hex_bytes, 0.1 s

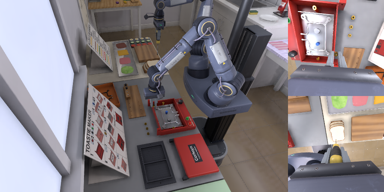R 96 581 1238, 0 100 0, -20 0 98, 29. L 51 767 738, -1 100 0, -98 -1 -20, 13. Base. Camera 1691, -1 69 73, 100 1 0

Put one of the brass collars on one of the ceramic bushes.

800800800800800800FF27D175480A800800800FFF800800800
